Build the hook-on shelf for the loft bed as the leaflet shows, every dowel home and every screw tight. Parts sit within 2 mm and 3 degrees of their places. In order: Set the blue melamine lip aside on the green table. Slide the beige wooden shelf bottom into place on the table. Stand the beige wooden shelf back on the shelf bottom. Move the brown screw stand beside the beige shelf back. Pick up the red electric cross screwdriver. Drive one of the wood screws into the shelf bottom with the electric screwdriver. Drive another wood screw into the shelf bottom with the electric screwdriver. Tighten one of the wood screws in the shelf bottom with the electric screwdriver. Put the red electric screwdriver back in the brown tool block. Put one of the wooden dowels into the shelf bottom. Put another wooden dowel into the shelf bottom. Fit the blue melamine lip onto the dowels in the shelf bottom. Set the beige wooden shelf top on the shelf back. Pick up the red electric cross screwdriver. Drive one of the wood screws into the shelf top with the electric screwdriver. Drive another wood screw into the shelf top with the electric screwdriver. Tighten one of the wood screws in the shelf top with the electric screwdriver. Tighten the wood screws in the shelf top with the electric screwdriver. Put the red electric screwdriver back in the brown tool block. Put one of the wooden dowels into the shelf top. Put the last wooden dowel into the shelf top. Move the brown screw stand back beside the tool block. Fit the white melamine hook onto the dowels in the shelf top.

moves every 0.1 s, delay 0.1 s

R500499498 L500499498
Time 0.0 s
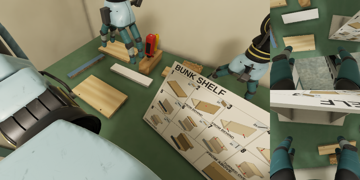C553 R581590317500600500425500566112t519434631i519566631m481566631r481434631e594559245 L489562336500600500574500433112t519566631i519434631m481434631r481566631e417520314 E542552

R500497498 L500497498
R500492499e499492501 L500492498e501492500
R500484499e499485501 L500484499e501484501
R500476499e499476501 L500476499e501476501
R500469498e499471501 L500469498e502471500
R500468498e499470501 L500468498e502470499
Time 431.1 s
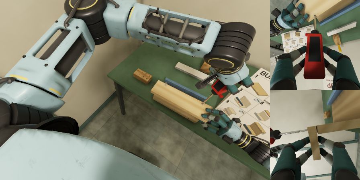C557 R578633301428503569492599488011t518485630i519512631m481517630r481491631e616583202 L579585313561576524464499593034t519524631i519474631m481473630r481524631e473543326 E527556

hold
hold
hold
hold
hold
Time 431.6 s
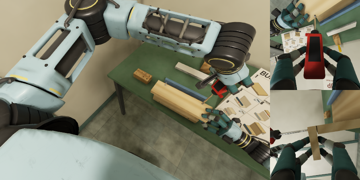C557 R578633301428503569492599488011t518485630i519512631m481517630r481491631e616583202 L579585313561576524464498593034t519524631i519474631m481473630r481524631e473543326 E527556

hold
hold
hold
hold
hold
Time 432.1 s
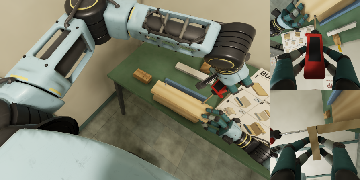C557 R578633301428503569492599488011t518485630i519512631m481517630r481491631e616583202 L579585313561576524464499593034t519524631i519474631m481473630r481524631e473543326 E527556

hold
hold
hold
hold
hold
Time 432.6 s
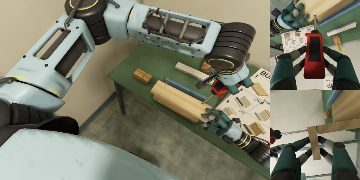C557 R578633301428503569492599488011t518485630i519512631m481517630r481491631e616583202 L579585313561576524464499593034t519524631i519474631m481473630r481524631e473543326 E527556

hold
hold
hold
hold
Li499552464m499551460r499449459
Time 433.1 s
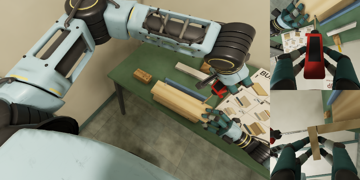C557 R578633301428503569492599488011t518485630i519512631m481517630r481491631e616583202 L579585313561576524464499593034t519524631i519474631m481473630r481524631e473543326 E527556

hold
hold
hold
hold
hold
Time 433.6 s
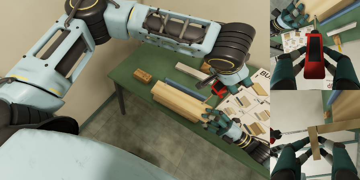C557 R578633301428503569492599488011t518485630i519512631m481517630r481491631e616583202 L579585313561576524464499593034t519524631i519474631m481474630r481524631e473543326 E527556

hold
hold
hold
hold
hold
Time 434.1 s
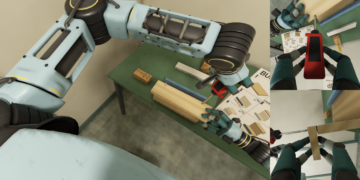C557 R578633301428503569492599488011t518485630i519512631m481517630r481491631e616583202 L579585313561576524464499593034t519524631i519474631m481474630r481524631e473543326 E527556

hold
L499505501
hold
R499501500501500500500
L499505500
hold
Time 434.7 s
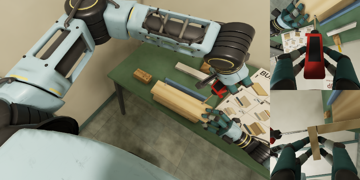C557 R578633301428502569492599488011t518485630i519512631m481517630r481491631e616583202 L579585314561576524464499593034t519524631i519474631m481474630r481524631e473543326 E527556

hold
R499501499
hold
R500501499t501530484m499452458r499545454
hold
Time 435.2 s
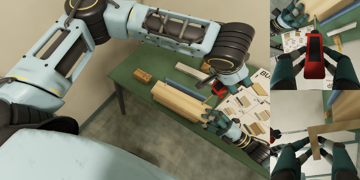C557 R578633301428502569492599489011t518485630i519512630m481517630r481491631e616584203 L579585313561576524464499593034t519524631i519474631m481474630r481524631e473543326 E527556

hold
hold
L500506500
L500507500
L499508500
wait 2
Lt500462479m500551466r500449463
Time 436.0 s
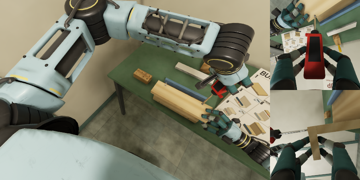C557 R578633301428502569492599490011t519485630i519512630m481517630r481490631e616584203 L579585314561575524464499593034t519524631i519474631m481474630r481524631e473543327 E527556

L500509501
hold
hold
L499508500
hold
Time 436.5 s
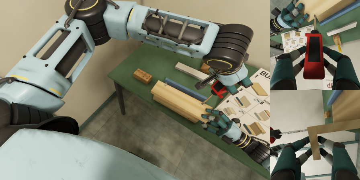C557 R578633301428502569492599490011t519485630i519512630m481517630r481490631e616584203 L579585314561575524464499593034t519523630i519473631m481473630r481524631e473543327 E527556

hold
hold
L500508501
hold
hold
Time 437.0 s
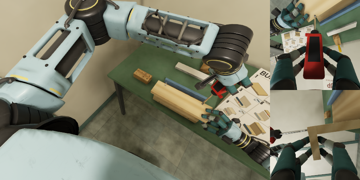C557 R578633301428502569492599490011t519485630i519512630m481517630r481490631e616584203 L579585314561575524464499593034t519523630i519473631m481473630r481524631e473543327 E527556

L499508500
hold
L499508500
hold
hold
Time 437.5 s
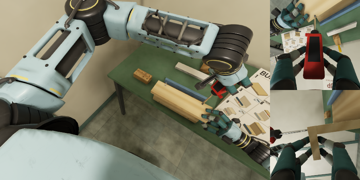C557 R578633301428502569492599490011t519485630i519512630m481517630r481490631e616584203 L579585314561575524464499593034t519523630i519473631m481473630r481524631e473543327 E527556

L499509500e500501500
hold
hold
hold
L500508501
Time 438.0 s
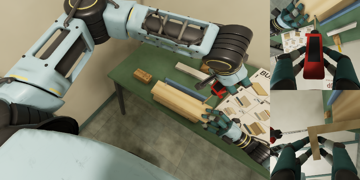C557 R578633301428502569492599490011t519485630i519512630m481517630r481490631e616584203 L579585314561575525464499593034t519523630i519473631m481473630r481524631e473542327 E527556

hold
L500509501
hold
hold
hold
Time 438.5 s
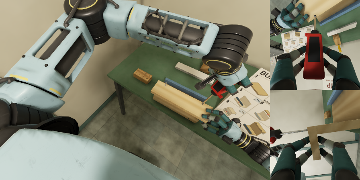C557 R578633301428502569492599490011t519485630i519512630m481517630r481490631e616584203 L579586314561575524464499593034t519523630i519473631m481473630r481524631e473542327 E527556

hold
hold
hold
hold
hold
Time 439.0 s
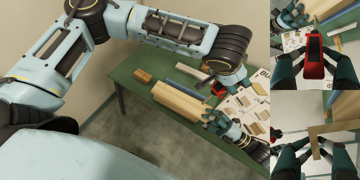C557 R578633301428502569492599490011t519484630i519512630m481517630r481490631e616584203 L579586314561575524464499593034t519523630i519473631m481473630r481524631e473543327 E527556

hold
hold
hold
hold
hold
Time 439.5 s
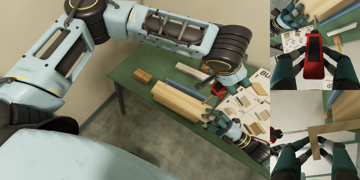C557 R578633301428502569492599490011t519484630i519512630m481517630r481490631e616584203 L579586314561575524464499593034t519523630i519473631m481473630r481524631e473543327 E527556

L500509500
hold
hold
L499508501
hold
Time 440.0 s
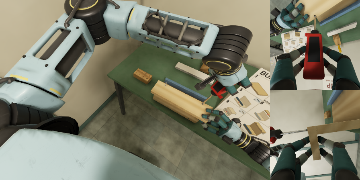C557 R578633301428502569492599489011t519484630i519512630m481517630r481490631e616584203 L579586314561575525464499593034t519523630i519473631m481473630r481524631e473543327 E527556

hold
hold
hold
hold
hold
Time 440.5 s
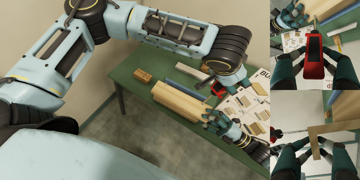C557 R578633301428502569492599490011t519484630i519512630m481517630r481490631e616584203 L579586314561575524464499593034t519523630i519473631m481473630r481524631e473543327 E527556

hold
hold
hold
hold
hold
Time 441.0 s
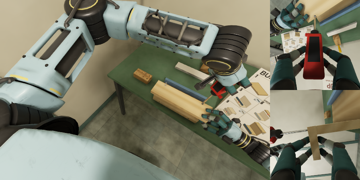C557 R578633301428502569492599489011t519484630i519512630m481517630r481490631e616584203 L579586314561575524464499593034t519523630i519473631m481473630r481524631e473543327 E527556

hold
hold
hold
hold
Rm499453459r499545453
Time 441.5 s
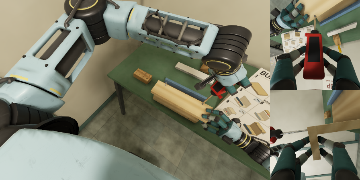C557 R578633301428502569492599489011t519484630i519511630m481517630r481490631e616584203 L579586314561575524464499593034t519523630i519473631m481473630r481524631e473543327 E527556

hold
hold
hold
hold
hold
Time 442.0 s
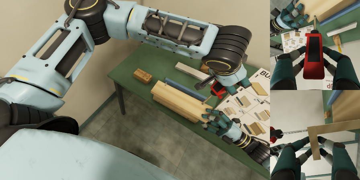C557 R578633301428502569492599489011t519484630i519511630m481517630r481490631e616584203 L579586314561575524464499593034t519523630i519473631m481473630r481524631e473543327 E527556

hold
hold
hold
hold
hold
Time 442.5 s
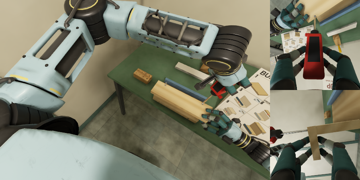C557 R578633301428502569492599489011t519484630i519511630m481517630r481490631e616584203 L579586314561575524464499593034t519523630i519473631m481473630r481524631e473543327 E527556

hold
hold
hold
hold
hold
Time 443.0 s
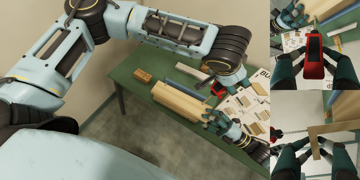C557 R578633301428502569492599489011t519484630i519511630m481517630r481490631e616584203 L579586314561575524464499593034t519523630i519473631m481473630r481524631e473543327 E527556

hold
hold
hold
R499500500
hold
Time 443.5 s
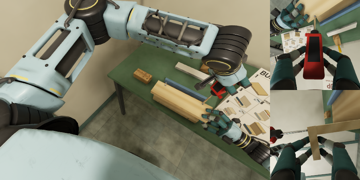C557 R578633301428502569492599489011t519484630i519511630m481517630r481490631e616584203 L579586314561575524464499593034t519523630i519473631m481473630r481524631e473543327 E527556

R499500499
hold
hold
R499500500
hold
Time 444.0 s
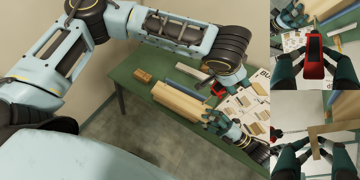C557 R578633300428502569492599489011t519484630i519511630m481517630r481490631e616584202 L579586314561575524464499593034t519523630i519473631m481473630r481524631e473543327 E527556

hold
hold
hold
hold
R500501501
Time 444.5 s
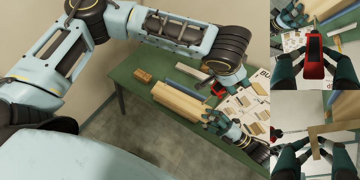C557 R578633300428502569492599489011t519484630i519511630m481517630r481490631e616584203 L579586314561575524464499593034t519523630i519473631m481473630r481524631e473543327 E527556

hold
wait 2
L500508501
L499509501
L499510500
hold
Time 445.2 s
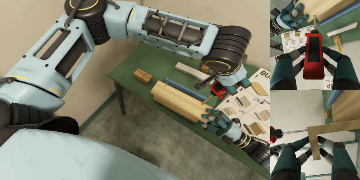C557 R578633301428502569492599490011t519484630i519511630m481517630r481490631e616584203 L579586314561575524464499593034t519523630i519473631m481473630r481524631e473543327 E527556

hold
hold
hold
hold
hold
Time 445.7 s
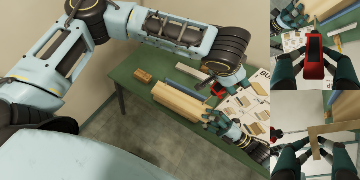C557 R578633301428502569492599490011t519484630i519511630m481517630r481490631e616584203 L579586314561575525464499593034t519523630i519473631m481473630r481524631e473543327 E527556

L500510501
hold
hold
hold
hold
